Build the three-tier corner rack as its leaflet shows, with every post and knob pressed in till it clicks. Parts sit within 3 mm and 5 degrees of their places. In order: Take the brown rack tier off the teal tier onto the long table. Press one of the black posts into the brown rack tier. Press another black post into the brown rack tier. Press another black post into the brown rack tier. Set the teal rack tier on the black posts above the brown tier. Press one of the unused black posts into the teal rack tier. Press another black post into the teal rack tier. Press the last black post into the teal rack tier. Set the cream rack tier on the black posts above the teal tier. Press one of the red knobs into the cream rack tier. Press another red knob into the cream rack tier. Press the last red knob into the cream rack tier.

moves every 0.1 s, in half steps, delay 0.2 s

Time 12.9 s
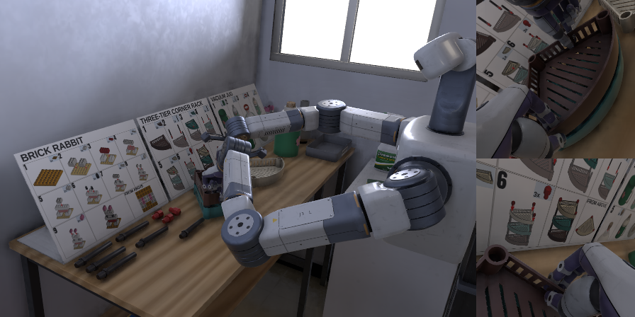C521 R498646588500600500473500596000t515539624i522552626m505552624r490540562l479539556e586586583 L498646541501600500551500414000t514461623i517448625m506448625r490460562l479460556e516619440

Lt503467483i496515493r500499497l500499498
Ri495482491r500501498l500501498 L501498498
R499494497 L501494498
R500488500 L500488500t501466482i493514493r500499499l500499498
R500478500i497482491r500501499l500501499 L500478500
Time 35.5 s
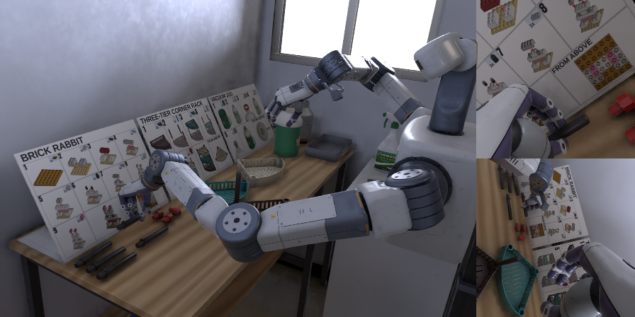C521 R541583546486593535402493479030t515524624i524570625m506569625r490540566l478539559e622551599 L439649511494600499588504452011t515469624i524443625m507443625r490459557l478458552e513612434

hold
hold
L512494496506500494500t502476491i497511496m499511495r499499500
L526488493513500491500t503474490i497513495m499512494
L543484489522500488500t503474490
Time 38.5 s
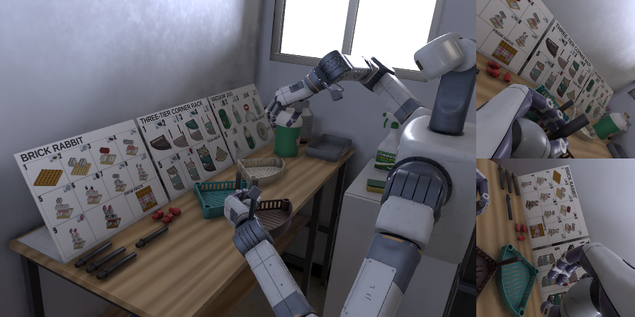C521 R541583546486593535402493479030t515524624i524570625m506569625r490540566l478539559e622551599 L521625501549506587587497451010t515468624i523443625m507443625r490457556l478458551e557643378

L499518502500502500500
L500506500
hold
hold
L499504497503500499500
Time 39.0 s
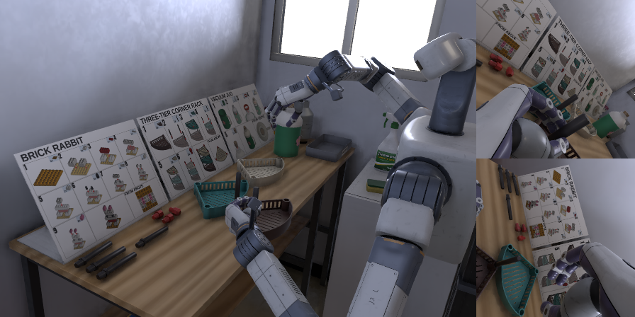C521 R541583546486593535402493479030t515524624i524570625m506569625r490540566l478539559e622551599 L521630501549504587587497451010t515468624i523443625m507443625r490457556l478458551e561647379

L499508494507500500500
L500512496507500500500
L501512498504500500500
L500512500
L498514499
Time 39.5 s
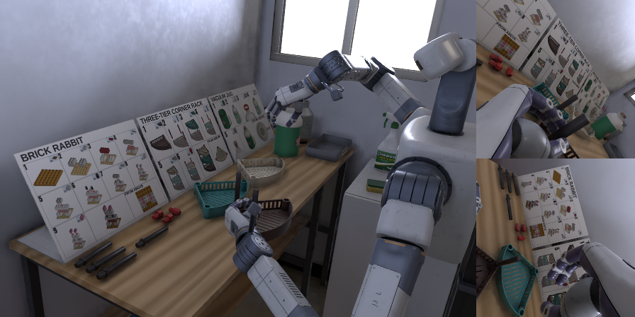C521 R541583546486593535402493479030t515524624i524570625m506569625r490540566l478539559e622551599 L521631500549501587587498451010t515468624i523443625m507443625r490457556l478458551e564649380

hold
L500502500
hold
hold
L500508500
L500518500
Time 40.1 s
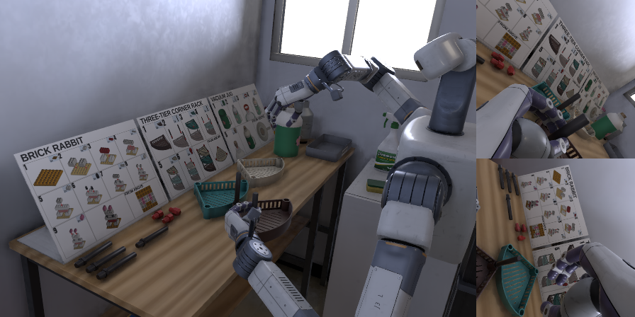C521 R541583546486593535402493479030t515524624i524570625m506569625r490540566l478539559e622551599 L521633500549501587587499451010t515468624i523443625m507443625r490457556l478458551e566651381

L500522500
L502520501
L500514500
L500508500
L500498500
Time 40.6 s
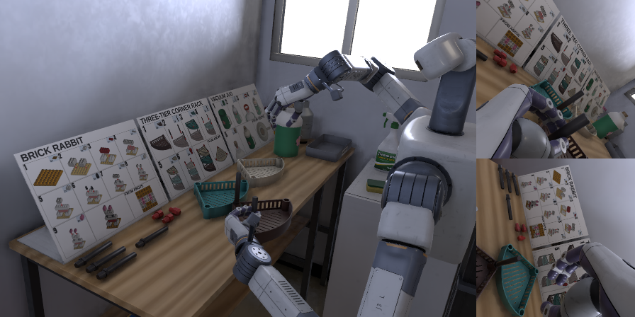C521 R541583546486593535402493479030t515524624i524570625m506569625r490540566l478539559e622551599 L521637500549500587587499451010t515468624i524443625m507443625r490457556l478458551e568653383

L500488500
L500488500
hold
hold
hold
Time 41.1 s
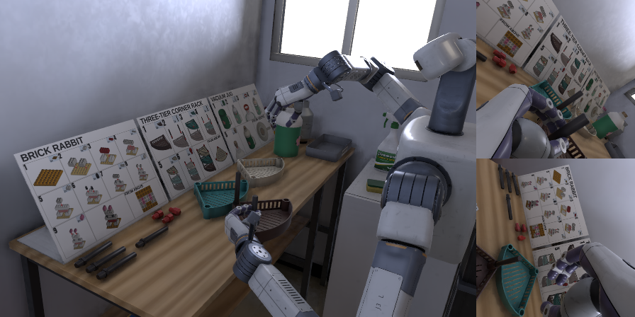C521 R541583546486593535402493479030t515524624i524570625m506569625r490540566l478539559e622551599 L521636500549501587587499451010t515468624i523443625m507443625r490457556l478458551e567652382

R498516511496498495500 L500502500t502480493i499510496m499509496
R496536521491494492500 L498504499t501493498i500503499m500503499
R492558538486488489500 L498504496t500501500i500499500m500499500
R490572548482484488500 L495504492t500503500i500497500m500497500
R489582555478482486500 L486502477t500504500i500495500m500495500
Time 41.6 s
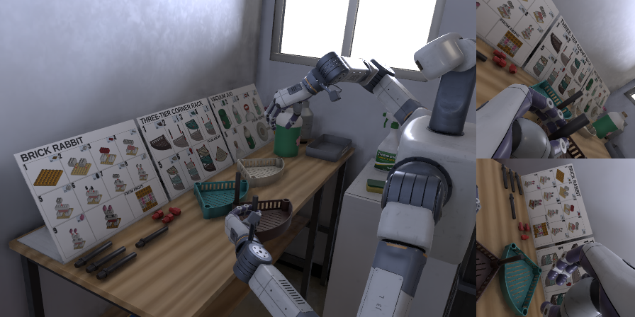C521 R541585547488594533403495478030t515524624i524570625m506569625r490540566l478539559e623554600 L521636500549501587587499451010t515468624i524443625m507443625r490457556l478458551e568652382

R489588555479482484500e531558522 L474500462499500502500t500507500i499490500m500490500r500501502l501502502
R487590553479482484500 L460502455492500505500t500504500i499492500m500492500r500502506l501502505
R487588553478482483500 L449500460486498507500t500501500r500501504l501502505
R489590555478482483500 L435500475478498512500i500499500l500500502e444456476
R488590556478482483500 L427500488472498518500t500499500m499500500r500500502l500500502
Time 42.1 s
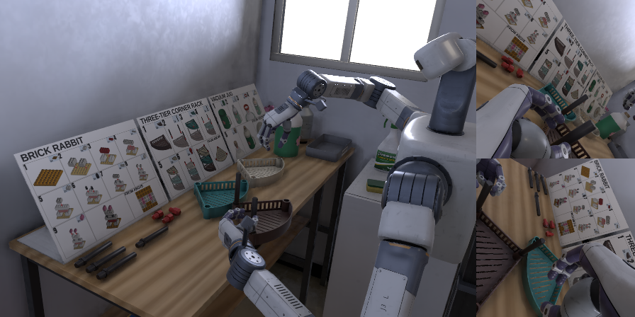C521 R538608561498599513407503463030t515524624i524570625m506569625r490540566l478539559e630570607 L516636493549503587587499451028t515476624i523433626m507433625r490459559l478460553e568650379

R485586552478482486500 L422502492468498520500t500499500l501501502
R487578546482484488500 L422502492466496519500r500500502l501501503
R492560535487488491500 L422500492466496519500r500500502
R495542526491490492500 L422500492466496519500r500500502
R499522513 L423500491466496519500l500499501
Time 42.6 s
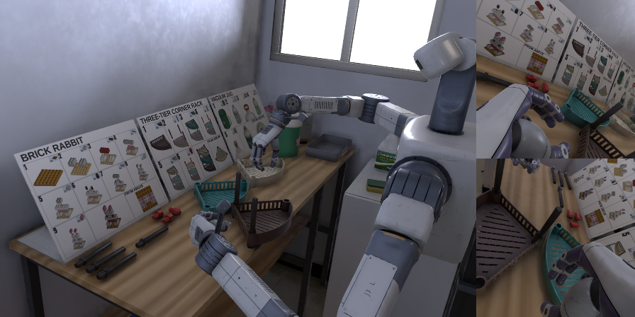C521 R535631574512599494415507447030t515524624i524570625m506569625r490540566l478539559e629584608 L497638489545532584588500453028t515475624i523432625m506432625r490459563l479462558e551638376

R500506504498498499500 L424500492466496519500r500501501
L426502493466496519500r500501501
L427502496466496519500
L426502497465496520500
L424502496465496520500
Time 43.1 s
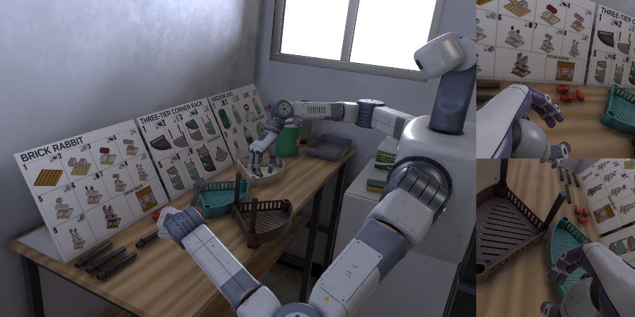C521 R535637577516598490418507443030t515524624i524570625m506569625r490540566l478539559e626587607 L476639486534562570590501455027t515474624i523432625m506432625r490460566l479461560e536628382

L422502495465496520500
L424504496468496520500
L423504498468496520500
L426504497466496519500
L426504497465496520500
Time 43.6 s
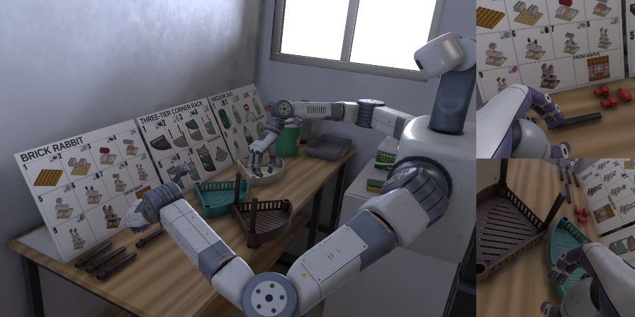C521 R535636577516598490418507443030t515524624i524570625m506569625r490540566l478539559e626587607 L456641484520585549590503458027t515474624i523432625m506432625r490460566l479461560e525622393

L426504497465496520500
L426504497466496519500
L426506497468496520500
L427510498468498520500
L436514499472498518500
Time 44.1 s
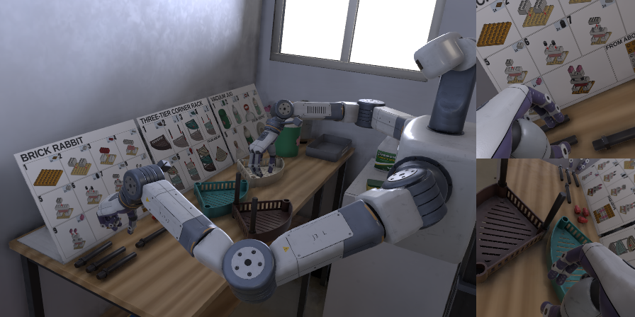C521 R535636577516598490418507443030t515524624i524570625m506569625r490540566l478539559e626587607 L435642482503598520591506459027t515474624i523432625m506432625r490460566l479461560e516615408

L458526499482498512500
L481538500491498506500
L496530500
hold
hold
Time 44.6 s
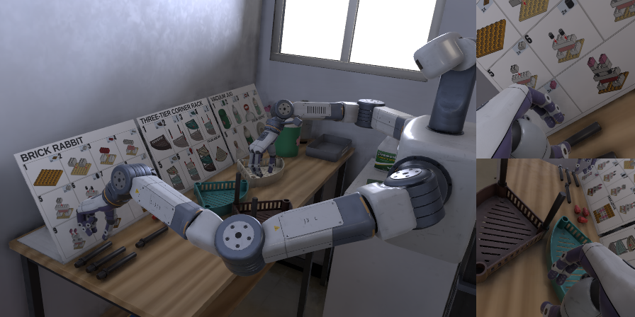C521 R535637577516598490418507443030t515524624i524570625m506569625r490540566l478539559e626587607 L421648481491600500591508459027t515474624i523432625m506432625r490460566l479461560e512611421

hold
L499520497502502501500
L498538496
L498546496
L498540499500502500500
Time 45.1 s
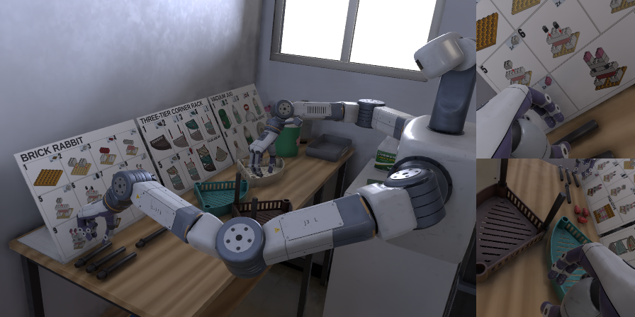C521 R535636577515598490418507443030t515524624i524570625m506569625r490540566l478539559e626587607 L421652481490600501591509459027t515474624i523432625m506432625r490460566l479461560e513613421

L498530499
R500500500 L500522500
L499512502
hold
hold
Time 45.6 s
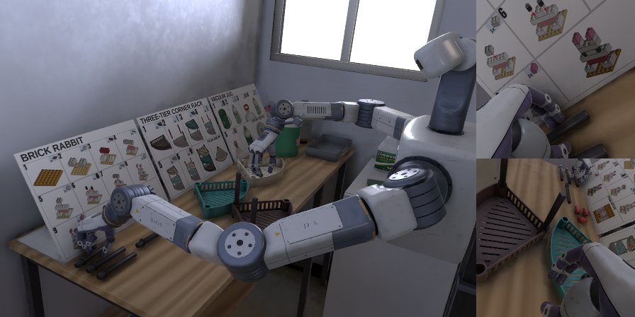C521 R535636577516598490418507443030t515524624i524570625m506569625r490540566l478539559e626587607 L420659481490600501590509458027t515474624i523432625m506432625r490460566l479461560e514616422

hold
L500506500t500495500i500505500m500505500
hold
Lt501494500i500506500m500505500
Lt501495500i500506500m500505500
Lt500495500i500506500m500505500
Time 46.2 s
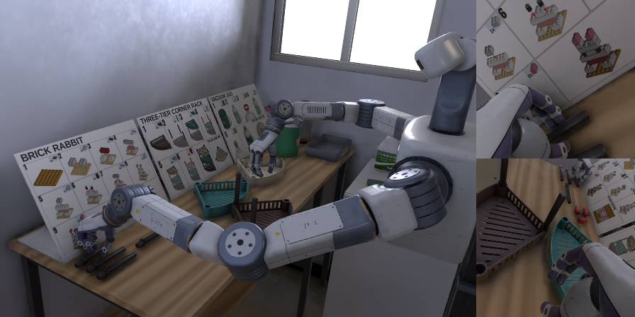C521 R535636577515598490418507443030t515524624i524570625m506569625r490540566l478539559e626587607 L420659481490600501590509458020t514472625i523437626m506436625r490460566l479461560e514616422

Lt500494500i500506500m500505500
Lt500498500i500501500m500505500
Lt501494498i500503499m500501499
Lt501488497i499506498m500503498r500500499l500500498
Lt502482495i499509497m500506497r500500497
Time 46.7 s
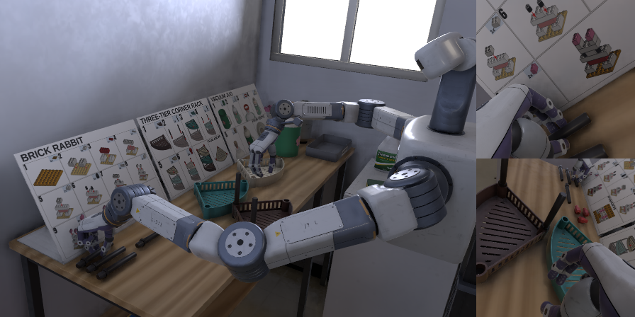C521 R535636577515598490418507443030t515524624i524570625m506569625r490540566l478539559e626587607 L420659481490600501590509458013t515470625i524441626m506442626r490460566l479461560e514616422

Lt502482494i498509496m500507496l501500497
Lr500500497
Lm499507497r500500497l501499498
Ll501499498
Lr500500497l500500498
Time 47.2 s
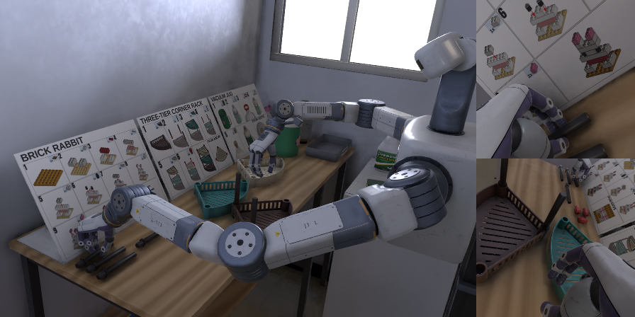C521 R535636577515598490418507443030t515524624i524570625m506569625r490540566l478539559e626587607 L420660481490600501590509458011t515468625i524442625m507442625r490460562l479461556e514616422

L500502500l500500498
L500494500r500499497l500500498
L498480499
L500462500r500499498l500499498
L503452499e493480488
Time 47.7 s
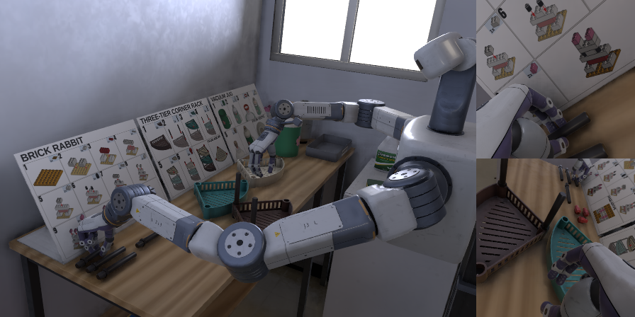C521 R534637577516598490418507443030t515524624i524570625m506569625r490540566l478539559e626587607 L420659481490600501590509458011t515468624i524442625m506442625r490460558l479460553e514616422

L503454499e493478488
L500466500r500498499l500499499
L500486500
hold
hold
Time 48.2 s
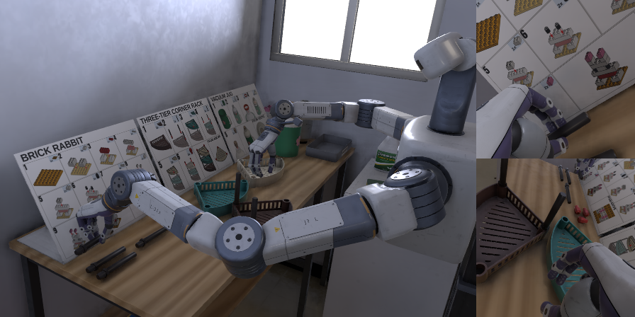C521 R535636577516598490418507443030t515524624i524570625m506569625r490540566l478539559e626587607 L421649480490600501590509458011t515468624i524442625m506442625r490458556l478458551e513612420

L518488509507500497500t503481494i498511497m500509496
L539478518513500494500t503475490i498514495m500512494
L561468527523498491500t503474490
L575462534528498487500m499512494
L585458538531500485500
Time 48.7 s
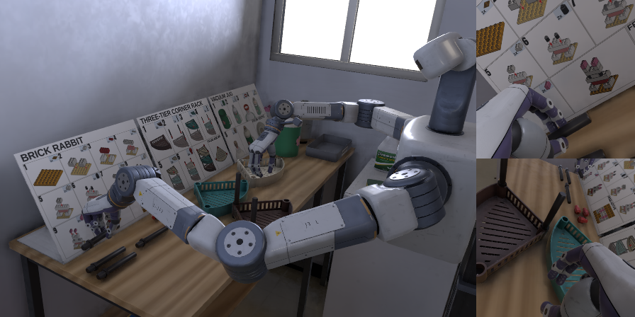C521 R534637577516598490418507443030t515524624i524570625m506569625r490540566l478539559e626587607 L426646483493599507591510459010t515467624i525443626m507442625r490457556l478458551e513613417

L590454541534500484500t504474490i496513495
L591454544534500484500
L591454544532498483500
L591456547535498482500
L591456544535500482500e516520479
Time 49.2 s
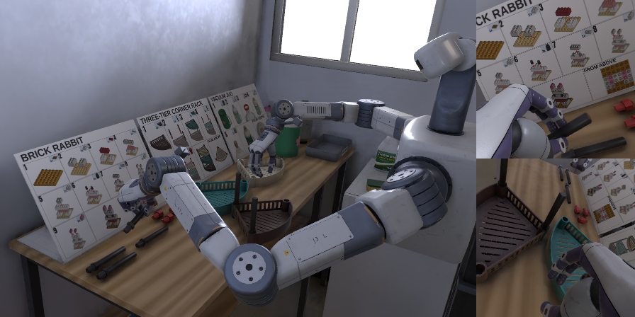C521 R535636577516598490418507443030t515524624i524570625m506569625r490540566l478539559e626587607 L449634495505593536592510463010t514467624i524443626m507442625r490457556l478458551e518618407

L589456543534500484500e515518484
L589454546534500484500
L593456548534500484500
L594462549532500483500
L594468549532500483500
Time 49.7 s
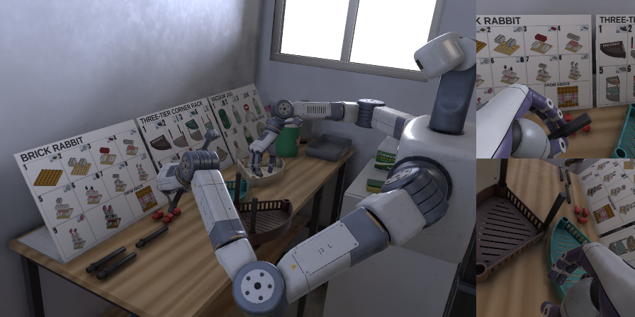C521 R535636577516598490418507443030t515524624i524570625m506569625r490540566l478539559e626587607 L474622508517576562594507466010t514467624i524442626m507442625r490457556l478458551e522624403

L594474549533500486500
L597484553530500486500
L597494556530500486500
L599506557528500487500
L598516554528500487500
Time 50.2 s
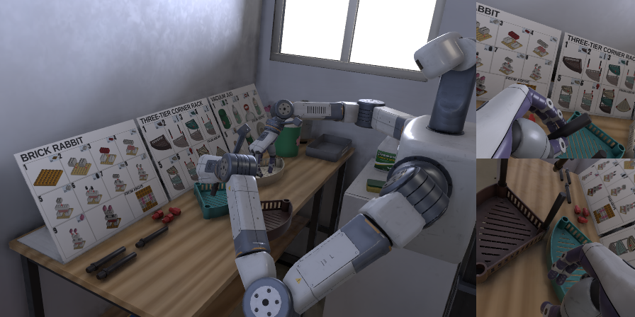C521 R535637577516598490418507443030t515524624i524570625m506569625r490540566l478539559e626587607 L496614520524555580595504469010t514467624i524442626m507442625r490457556l478458551e528636407

L600522555526500489500
L600526555526498489500
L597526556524498489500e592566550
L596526557524500489500t505474490i497514494
L594524558524500489500e594546542
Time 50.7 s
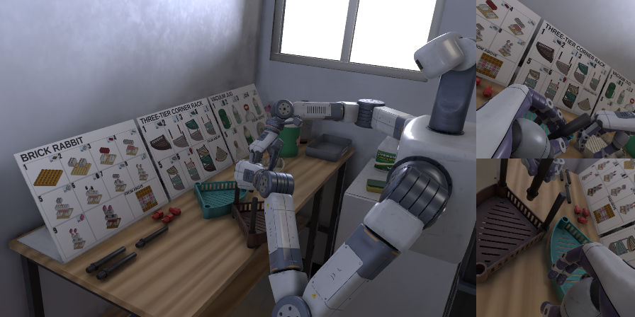C521 R534636577516598490418507443030t515524624i524570625m506569625r490540566l478539559e626587607 L525618537528528592595501470010t514467624i524443626m507442625r490457556l478458551e546654419

L590524556524498489500e576530530
L578522545520500491500e559520519
L559520534514500493500e557518515
L536524521510500495500
L518530512
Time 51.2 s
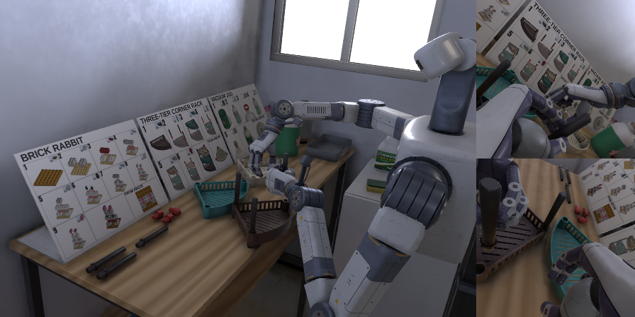C521 R535636577516598490418507443030t515524624i524570625m506569625r490540566l478539559e626587607 L548623551530507595596498470010t515467624i523442626m507442625r490457556l478458551e568665429

L505532503
L500530500
L498518499
hold
hold
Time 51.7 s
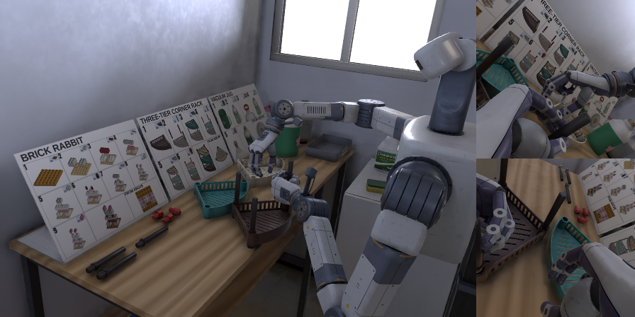C521 R534636577516598490418507443030t515524624i524570625m506569625r490540566l478539559e626588607 L552630553530503595595498470010t515467624i523443626m507442625r490457556l478458551e576667428

hold
L499504494504500500500
L499506490506500502500
L498510492506500502500
L499510494506500502500
L501512498
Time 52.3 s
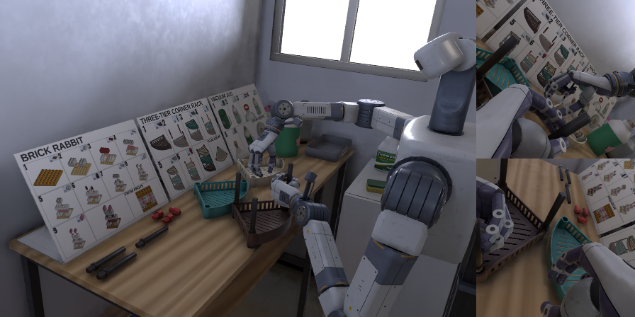C521 R535637577516598490418507443030t515524624i524570625m506569625r490540566l478539559e626588607 L551631552530501596596499470010t515467624i523443626m507442625r490457556l478458551e577668427

L500512500
L500508500
L500504500
hold
hold
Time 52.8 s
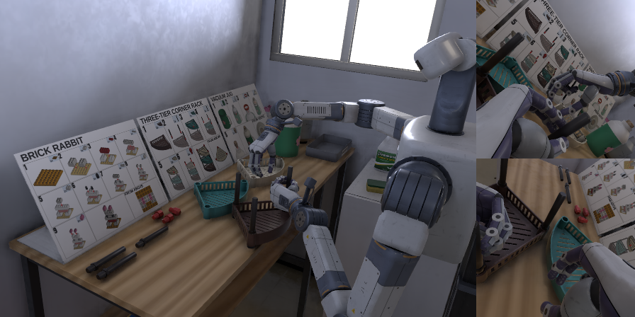C521 R535637577516598490418507443030t515524624i524570625m506569625r490540566l478539559e626588607 L551634551530499596596500470010t515467624i523443626m507442625r490457556l478458551e579668425

L500492500
L500484500
L500480500
L500484500
L500490500
hold
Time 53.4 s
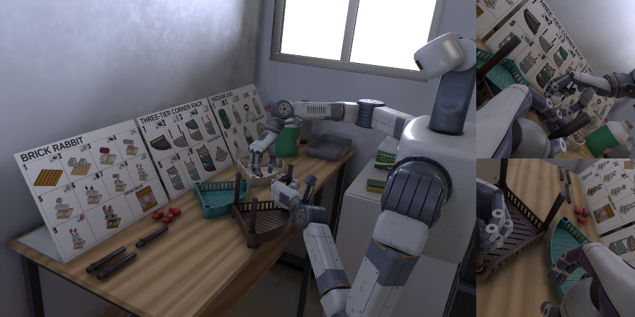C521 R535636577516598490418507443030t515524624i524570625m506569625r490540566l478539559e626588607 L551631551530499596596500470010t515467624i523443626m507442625r490457556l478458551e579668426

hold
hold
L500508500
L500516500
L500520500
L500518500
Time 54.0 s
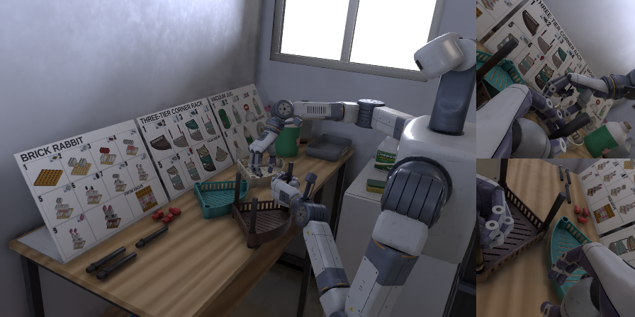C521 R535637577516598490418507443030t515524624i524570625m506569625r490540566l478539559e626588607 L551630551530499596596500470010t515467624i523443626m507442625r490457556l478458551e578668426

L500512500
Lt503474490i499513495
hold
hold
L500492500
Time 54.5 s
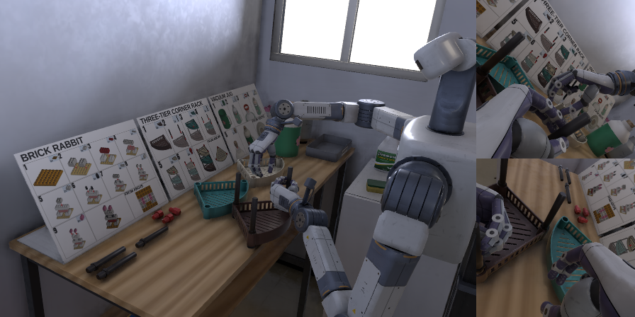C521 R535637577516598490418507443030t515524624i524570625m506569625r490540566l478539559e626588607 L551634551530499596596500470010t515467624i523443626m507442625r490457556l478458551e580668425

L500484500e489498502
L500480500e486498503
L500484500
L500490500
hold
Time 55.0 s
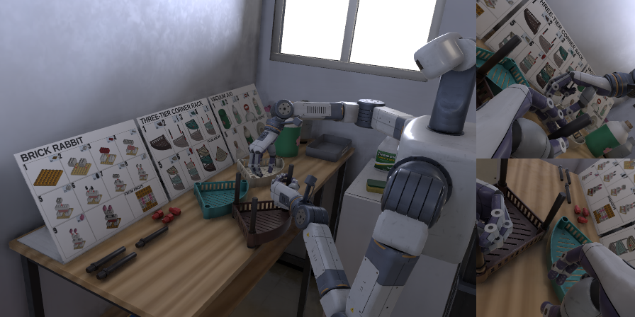C521 R534636577516598490418507443030t515524624i524570625m506569625r490540566l478539559e626587607 L551632551530499596596500470010t515468624i525443626m507442625r490457556l478458551e578668425

hold
hold
L498504499498500499500
L498508499496500495500t504473490m498512494
L500510500496500495500
L499510502498500496500
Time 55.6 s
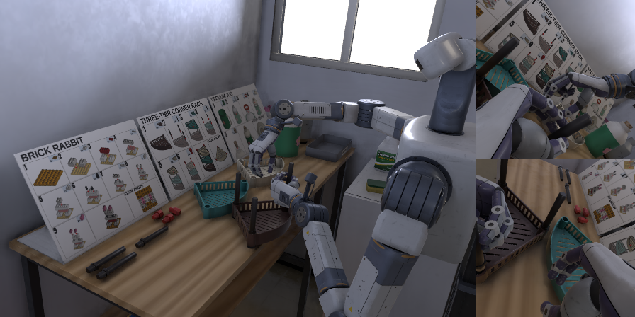C521 R535637577516598490418507443030t515524624i524570625m506569625r490540566l478539559e626588607 L551631551530500596596499470010t515468624i525443626m507442625r490457556l478458551e578668426

L500512500
L500512500
hold
hold
hold
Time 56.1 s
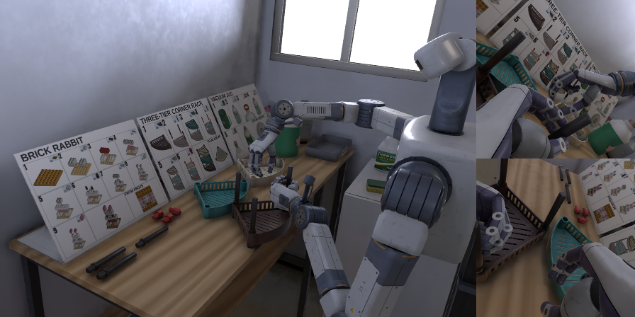C521 R535637577516598490418507443030t515524624i524570625m506569625r490540566l478539559e626588607 L551634551530501596595496470010t515468625i525443626m505442625r490457556l478458551e578668425

L501510498
L501520498
L500526500
L500524500502500501500
L500516500
L500512500
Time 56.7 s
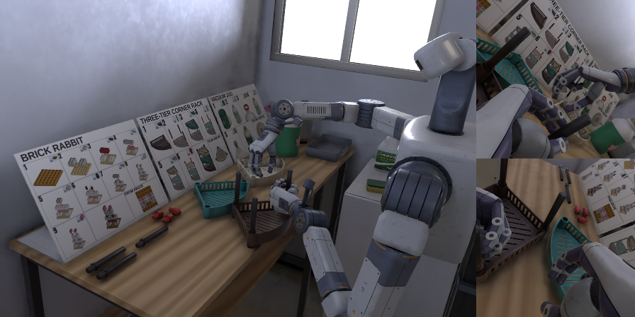C521 R535636577516598490418507443030t515524624i524570625m506569625r490540566l478539559e626588607 L551637551530501596595497470010t515467625i525443626m505442625r490457556l478458551e580668424

L500500500
L500490500
L501490498
L501492498
hold
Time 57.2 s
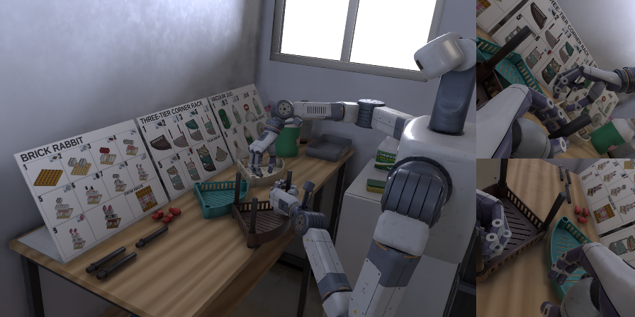C521 R535637577516598490418507443030t515524624i524570625m506569625r490540566l478539559e626588607 L551637551530500596596497471010t515467625i525443626m505442625r490457556l478458551e580668424

hold
R496504502502506501500 L499502502t502480493i497510496m501509496
R490508505503514502500 L500504500t501493498i499504499m500503499
R484512506504522505500e506494502 L499504497t500501500i500499500m499499500
R481514507506528506500e508488503 L496504488t500503500i501497500m499497500
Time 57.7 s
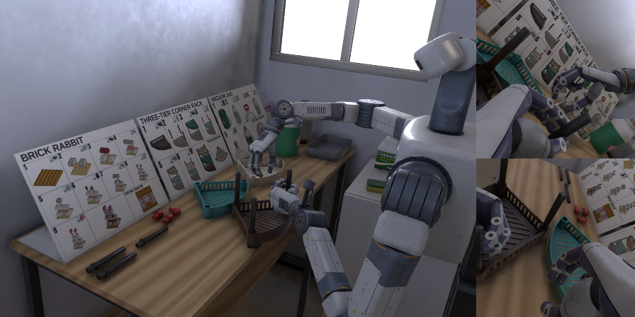C521 R534637577515598490418507443030t515524624i524570625m506569625r490540566l478539559e626588607 L551636551530500596595497470010t515467625i525443626m505442625r490457556l478458551e580668424

R478516508507532507500 L491502470t500504500i500495500m500495500
R477518509510534507500 L483498453497500501500t500509499i500488499m501490500r500500503l500502504
R475518510509534508500 L472486455490498501500t500506500i499491500r500501504l500501503e461484458
R475518510509534508500 L461474468481494500500t500503500m501495500r500502507l501502506e444480480
R476518511507532507500 L453460489473492502500l501500503
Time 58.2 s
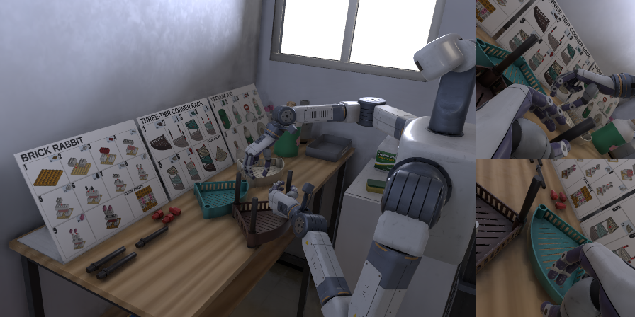C521 R529641579508599493406506468030t515524624i524570625m506569625r490540566l478539559e627586607 L549637546530501596596497471023t515473625i525436626m505436625r490457557l478459552e578668418

R478516508507528507500 L449454505466490502500t500499500r499499503l500500503
R484514506506524506500 L447448511461490501500r500500502l500500502
R488510504504516505500 L447448511461490501500r500500502
R494504501502508501500 L449450510461490501500
L449450512461490501500r500501501l501500501e401432576
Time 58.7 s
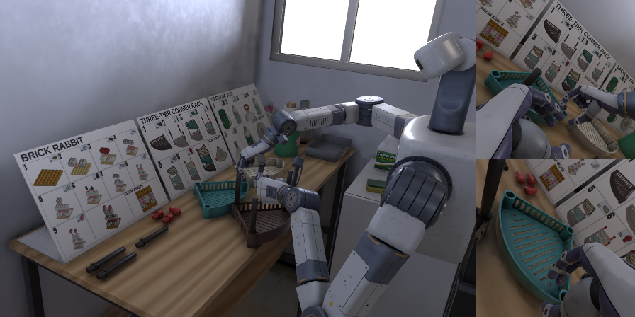C521 R523645582501600499400501494030t515524624i524570625m506569625r490540566l478539559e625585607 L537628543522525594597491479030t515476625i524430626m506431625r490458564l478460558e559662424

L447452511461490501500r500501501e393414567
L445458512461488501500l500501501e399404556
L446468513461488501500e415402550
L446478513461490501500e428402542
L447492511461490501500e443410532
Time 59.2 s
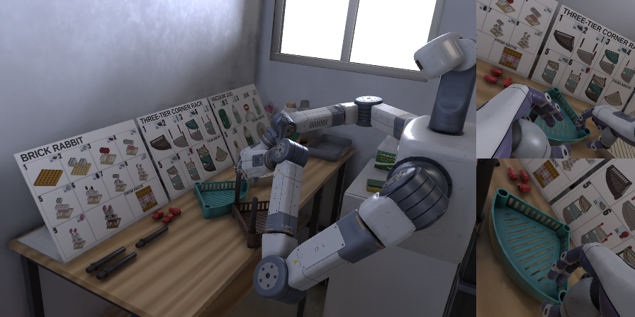C521 R522646582500600499400500498030t515524624i524570625m506569625r490540566l478539559e624585607 L523617545514556582599487492030t515476625i524430626m506431625r490460566l479461559e534643443

L447504511461490501500e455414528
L448518514461490501500e462416523
L448530514463490502500e467416522
L446540513463490502500e474420521
L446544513461490501500e484426528
